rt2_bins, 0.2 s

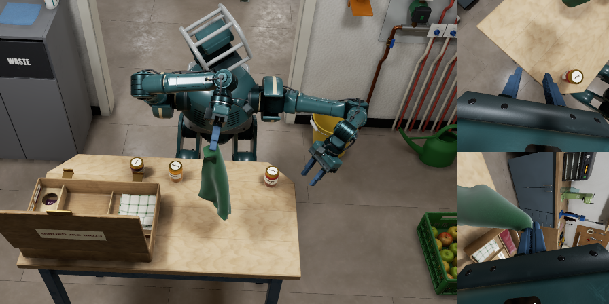R 501 -2 404, 80 -15 -58, 59 8 80, 2. L 437 328 190, 27 -46 -85, -87 -50 0, 40. Base. Camera 1552 27 1586, -66 1 -75, -2 100 3

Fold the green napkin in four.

0 128 128 127 151 131 111 255 128 128 128 128 128 128 162 128 128 128
